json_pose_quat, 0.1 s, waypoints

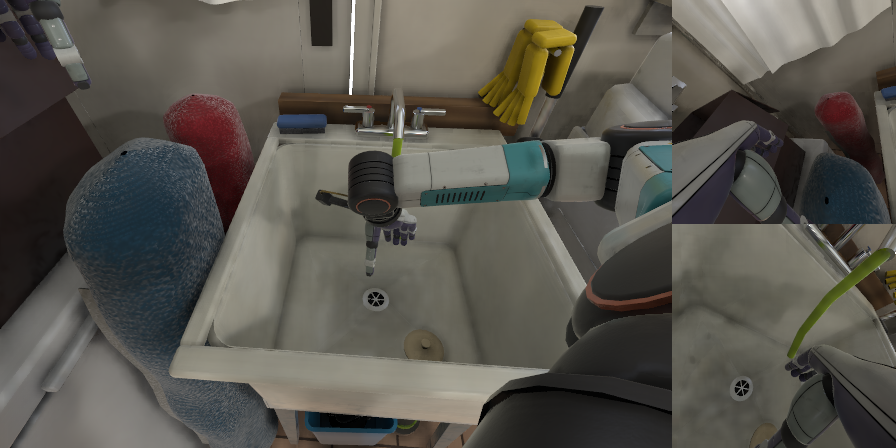R 368 -388 222, -19 15 -97, 34 -92 -21, 93, tips 15 -10 122, 21 103 119, 4 105 123, -13 105 119, -28 101 98. L 584 -75 597, 0 0 -100, -100 0 0, 93, tips 15 10 122, 21 -103 119, 4 -105 123, -13 -106 119, -28 -102 98. Camera 119 -53 715, 53 -46 -71, -65 -76 0
{"right": {"position": [0.368, -0.388, 0.222], "rotation": [0.092, -0.976, -0.180, 0.080], "gripper": 0.093, "thumb": [0.015, -0.010, 0.122], "index": [0.021, 0.103, 0.119], "middle": [0.004, 0.105, 0.123], "ring": [-0.013, 0.105, 0.119], "little": [-0.028, 0.101, 0.098]}, "left": {"position": [0.584, -0.075, 0.597], "rotation": [0.000, 0.707, -0.707, 0.000], "gripper": 0.093, "thumb": [0.015, 0.010, 0.122], "index": [0.021, -0.103, 0.119], "middle": [0.004, -0.105, 0.123], "ring": [-0.013, -0.106, 0.119], "little": [-0.028, -0.102, 0.098]}}

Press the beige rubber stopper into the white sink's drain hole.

{"right": {"position": [0.347, -0.396, 0.194], "rotation": [0.059, -0.989, -0.118, 0.067]}}
